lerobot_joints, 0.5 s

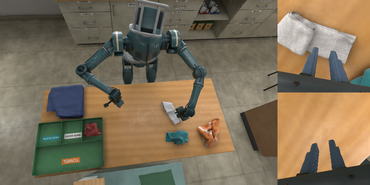R joints 73 55 -72 107 -98 96 -85, 445 -258 162, 0 0 -100, -71 -71 0, 22. L joints 84 31 -101 59 -78 82 -39, 554 240 82, -17 -9 -98, 89 42 -19, 23. Torso joints 416. Base. Camera 828 -223 1323, -37 12 -92, 12 99 8
{"right_j1.pos": 73.1, "right_j2.pos": 55.1, "right_j3.pos": -72.4, "right_j4.pos": 106.7, "right_j5.pos": -98.3, "right_j6.pos": 96.2, "right_j7.pos": -85.2, "right_grip.pos": 20, "left_j1.pos": 84.3, "left_j2.pos": 31.5, "left_j3.pos": -101.1, "left_j4.pos": 58.7, "left_j5.pos": -77.7, "left_j6.pos": 82.2, "left_j7.pos": -39.3, "left_grip.pos": 21, "t1.pos": 416.0, "forward.pos": 0.0, "left.pos": 0.0, "turn_left.pos": 0.0}

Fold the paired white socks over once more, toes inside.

{"right_j1.pos": 73.1, "right_j2.pos": 55.1, "right_j3.pos": -72.4, "right_j4.pos": 106.7, "right_j5.pos": -98.3, "right_j6.pos": 96.2, "right_j7.pos": -85.2, "right_grip.pos": 20, "left_j1.pos": 83.0, "left_j2.pos": 28.1, "left_j3.pos": -101.2, "left_j4.pos": 49.9, "left_j5.pos": -79.0, "left_j6.pos": 80.8, "left_j7.pos": -44.2, "left_grip.pos": 40, "t1.pos": 416.0, "forward.pos": -0.1, "left.pos": 0.0, "turn_left.pos": 0.0}
